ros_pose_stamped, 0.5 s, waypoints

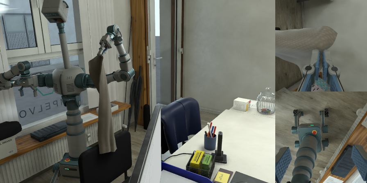R 361 -130 1066, 0 0 -100, 0 -100 0, 96. L 433 462 1367, 79 -15 -60, 54 -31 78, 4. Base. Camera 1779 993 1539, -94 -22 -27, -22 98 -4
right_pose: {position: {x: 0.3605, y: -0.1295, z: 1.0659}, orientation: {x: 1.000, y: 0.000, z: -0.002, w: 0.001}}
right_gripper: {position: 0.0960}
left_pose: {position: {x: 0.4329, y: 0.4615, z: 1.3671}, orientation: {x: 0.745, y: 0.495, z: 0.319, w: 0.313}}
left_gripper: {position: 0.0042}
base: {forward: 0.0000, left: 0.0000, turn_left: 0.000}

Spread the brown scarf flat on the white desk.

right_pose: {position: {x: 0.3600, y: -0.1293, z: 1.0746}, orientation: {x: 1.000, y: 0.000, z: -0.002, w: 0.000}}
left_pose: {position: {x: 0.4315, y: 0.4612, z: 1.3762}, orientation: {x: 0.745, y: 0.495, z: 0.319, w: 0.314}}
left_gripper: {position: 0.0070}
base: {forward: 0.0000, left: -0.0001, turn_left: 0.000}
